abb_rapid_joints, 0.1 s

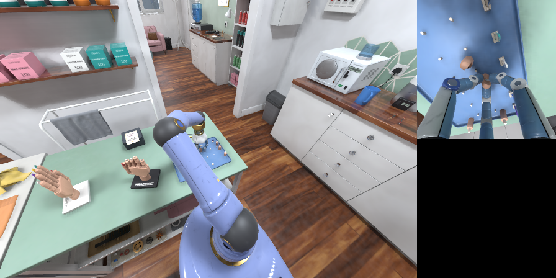R joints -24 55 -51 93 49 56 6, 561 -84 31, 1 0 -100, 65 -76 1, 13, tips 0 -15 146, 12 7 146, -13 8 146. Torso joints 526. Base. Camera 13 117 732, 62 -30 -72, -43 -90 0
MoveAbsJ [-24.0,54.9,-50.6,93.3,49.4,56.2,6.0], vmax, fine, tool0;
g_MoveTo 13.3;
Set_thumb [0.0,-14.8,145.9];
Set_index [12.3,6.8,146.2];
Set_middle [-13.1,7.6,146.2];
Set_torso [526.4];
Set_base [0.0,0.0,0.0];

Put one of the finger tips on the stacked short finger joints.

MoveAbsJ [-25.3,53.8,-53.2,93.0,49.0,58.7,6.3], vmax, fine, tool0;
g_MoveTo 0.0;
Set_thumb [0.0,-7.1,142.4];
Set_index [1.3,1.4,140.8];
Set_middle [-2.9,1.8,140.8];
